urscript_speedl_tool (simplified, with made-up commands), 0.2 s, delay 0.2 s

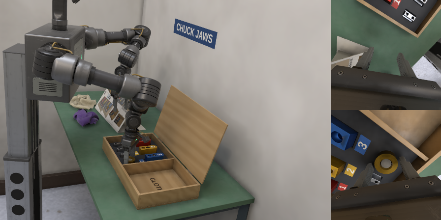R -79 820 1451, 0 100 0, -31 0 -95, 66. L -167 677 1738, 1 100 0, -77 1 -64, 58. Base. Camera 880, 4 35 93, 99 -12 0

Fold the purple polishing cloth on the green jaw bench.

right: speedl(in_tool([0.020, 0.019, -0.130, 0.00, 0.00, 0.04]), a=5)
right: rq_move(103)
left: speedl(in_tool([0.000, 0.000, 0.000, 0.00, 0.00, 0.00]), a=5)
left: rq_move(120)
set_base([0.000, 0.000, 0.00])
